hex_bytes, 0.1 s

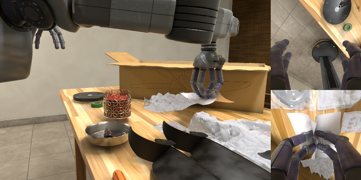R 291 185 899, 0 100 0, -94 0 -34, 0, tips 22 -11 174, 22 7 172, -22 10 174, -22 -9 173. L -461 -14 1177, 0 100 0, 92 0 -38, 151, tips 22 88 176, 22 -88 176, -22 -88 176, -22 88 176. Camera 296, 0 18 98, 100 0 0

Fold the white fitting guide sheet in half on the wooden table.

8048027F4800800800FFF800800800800800800800800800800800800800800800800800800000800800800800800800800800800800800800
